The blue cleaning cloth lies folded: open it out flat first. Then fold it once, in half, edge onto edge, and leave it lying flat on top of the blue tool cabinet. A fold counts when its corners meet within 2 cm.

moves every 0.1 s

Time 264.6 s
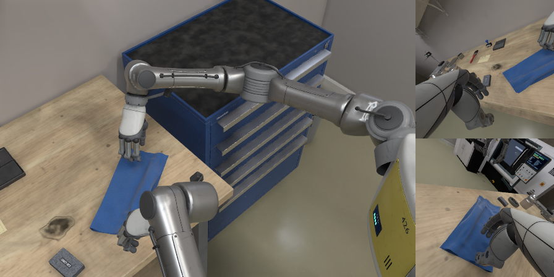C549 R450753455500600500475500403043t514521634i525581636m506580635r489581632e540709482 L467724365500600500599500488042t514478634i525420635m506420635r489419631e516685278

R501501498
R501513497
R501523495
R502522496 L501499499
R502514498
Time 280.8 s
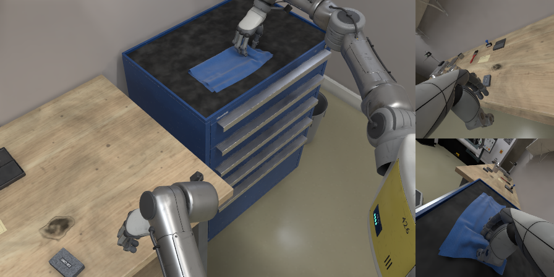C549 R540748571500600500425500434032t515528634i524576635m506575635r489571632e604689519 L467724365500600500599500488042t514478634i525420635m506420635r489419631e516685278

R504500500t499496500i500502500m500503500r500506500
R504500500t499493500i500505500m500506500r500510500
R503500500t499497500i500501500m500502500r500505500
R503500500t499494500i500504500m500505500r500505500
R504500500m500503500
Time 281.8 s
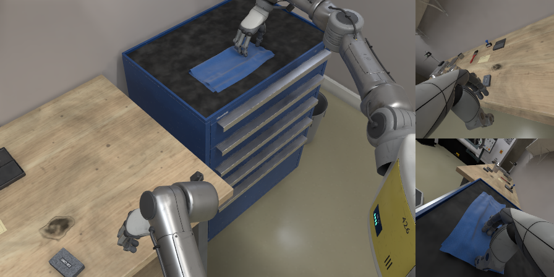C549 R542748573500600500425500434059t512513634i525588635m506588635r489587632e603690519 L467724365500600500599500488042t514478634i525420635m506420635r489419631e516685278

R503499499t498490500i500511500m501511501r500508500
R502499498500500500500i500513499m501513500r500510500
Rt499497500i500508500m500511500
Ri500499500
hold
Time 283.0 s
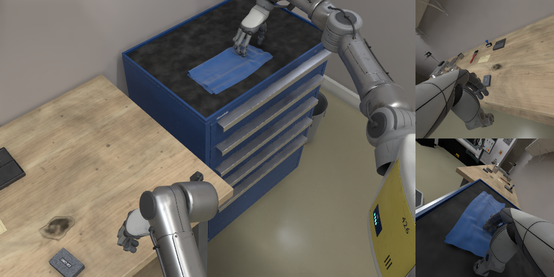C549 R543746573500600499425499434078t511504634i525598635m507599636r489598632e602691519 L467724365500600500599500488042t514478634i525420635m506420635r489419631e516685278

R502476496m500498500
R502472493e505484498
R505469485500501500500e519470498
R508466474500502501500e532452494
R510467466500502500500
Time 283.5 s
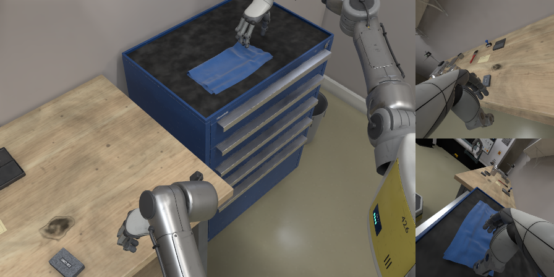C549 R544731566500600500424500435077t511504634i525597635m507597635r489598632e611675518 L467724366501600500599500488042t514478634i525420635m506420635r489419631e516685278

R509472464500502500500
R506476466500503500500e510449481
R507479469499503500500e516465485
R508479471499502501500e522475488
R508483476499502501500e519483490
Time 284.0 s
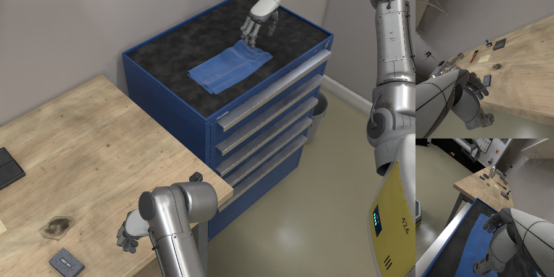C549 R547721551500600501421501438077t511504634i525597635m507597635r489598632e621649508 L467724365501600500599499488042t514478634i525420635m506420635r489419631e516685278

R506490486e509493495 L502499499
R503496495e501502501
hold
hold
R500500502500504500500t500502500i500498500m500498500r500498500 L501499499
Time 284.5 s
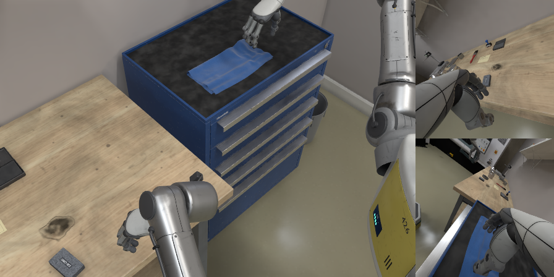C549 R548719549500600500420500440077t511504634i525597635m507597635r489598632e624647506 L467724365500600500599500488042t514478634i525420635m506420635r489419631e516685278

R499501505500508500500t500503500i500497500m500499500r500495500
R498502508500510500500t500508500i500494500m500498500e501507504
R497503511500512500500t500502500i500497500m500497500r500499500e503509505
R496504512500514500500t500503500i500497500m500495500r500498500e503508504
R497503513501515500500t500503500i500497500m500499500r500495500e502506503
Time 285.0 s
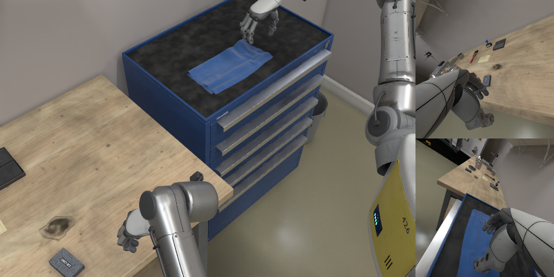C549 R546721554501600499409500459066t512510634i525592635m506592635r489593632e625649507 L467724365500600500599500488042t514478634i525420635m506420635r489419631e516685278

R496503514501516500500t500508500i500495500m500499500e502506503
R496503515501517501500t500501500i500497500m500497500r500499500e501506503
R496504516501518501500t500502500i500497500m500495500r500498500
R495505516501518500500t500503500i500496500m500495500r500495500
R495505516501518500500m500495500
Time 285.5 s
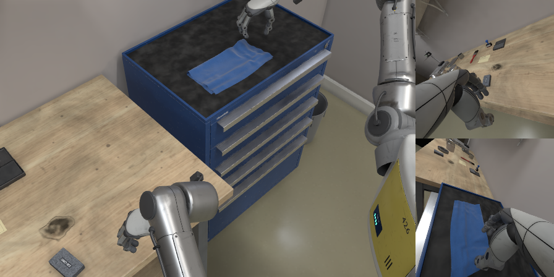C549 R543724563501600500401501490055t513515634i525585635m506587635r489587632e625650508 L467724365500600500599500488042t514478634i525420635m506420635r489419631e516685278

R495505516501518501500t500502500i500499500m500499500r500495500
R496505516501518501500t500506499i500496500m500498500
R496506515501518500500t500502500i500497500m500497500r500497500
R496507515501517500500t501504500i500496500m500495500r500497500
R496507514501516500500t501503500i500496500m500495500r500496500
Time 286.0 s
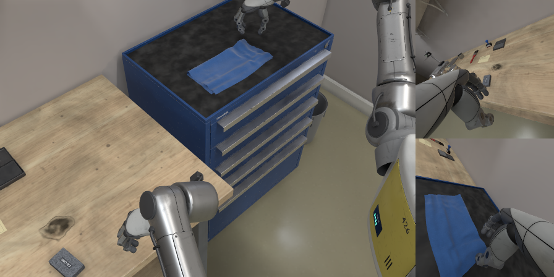C549 R540727572500600499402501519046t514520634i525581635m506583635r489582632e623651509 L467724365500600500599500488042t514478634i525420635m506420635r489419631e516685278

R497507513501515500500t501504500i500496500m500495500r500496499
R497508511501513500500t500501500i500499500m500499500r500496499
R498509509501511500500t500505500i500498500m500499500r500497500
R498510508501510501500t500501500m500497500r500498500
R499510506501508501500t501504500i500496500m500495500r500497500
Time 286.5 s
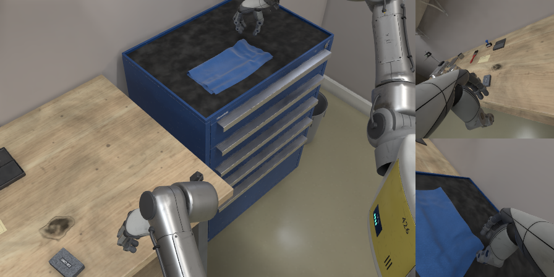C549 R538733578500600499410500543036t514525634i525577635m506577635r489576631e620653510 L467724365500600500599500488042t514478634i525420635m506420635r489419631e516685278

R499511503501505500500t501504500i500496500m500495500r500497500
R501515501i500496500m500496500
R501519500500501500500t500502500i500499500m500499500
R502522499t500506499i500497500m500498500
R502522499t500499500i500501500m500499500
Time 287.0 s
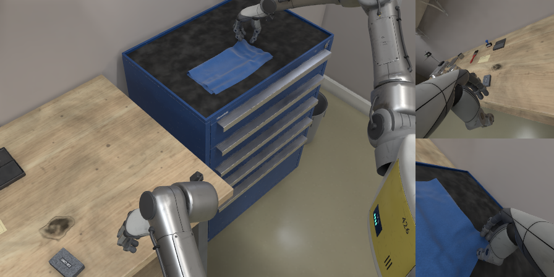C549 R538742579501600499411501546026t515530634i525572635m506573635r489573631e618657512 L467724365500600500599500488042t514478634i525420635m506420635r489419631e516685278

R501517499t500503500i500498500m500498500
R501510499t500498501i500501500m500501500
R501504498m500501500
hold
R501499499
hold
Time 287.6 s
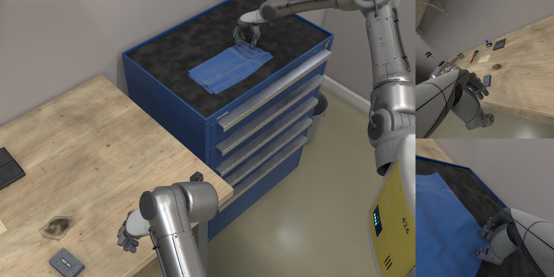C549 R538747579501600500411501546027t515530634i525573635m506573635r489573631e617660513 L467724365500600500599500488042t514478634i525420635m506420635r489419631e516685278

hold
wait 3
R501498500
hold
hold
hold
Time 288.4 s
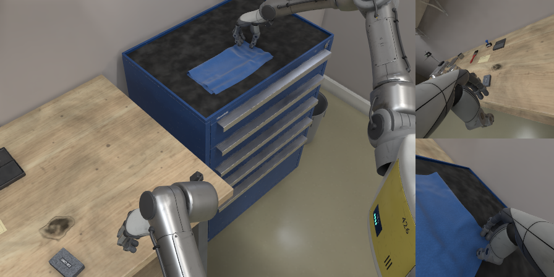C549 R537747580501600499411501546027t515529634i525573635m506572635r489573631e617660513 L467724365500600500599500488042t514478634i525420635m506420635r489419631e516685278

R502488499
R502478498t500498500i500501500m500501500r500501500
R502472496m500502500
R502472493m500501500
R504472485t499497500i500504500m500503500r500504500
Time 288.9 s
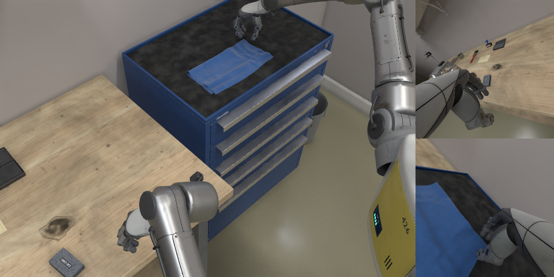C549 R538736578500600500411500546030t515527634i525574635m506574635r489574631e619655511 L467724365500600500599500488042t514478634i525420635m506420635r489419631e516685278

R507472477t500499500i500502500m500501500r500501500
R509471468t499496500i500504500m500504500r500504500
R511471461t500499500i500501500m500501500r500501500
R512471456500500500500t499496500i500504500m500504500r500504500e508459470
R512473453t500499500i500501500m500501500r500501500e507460467
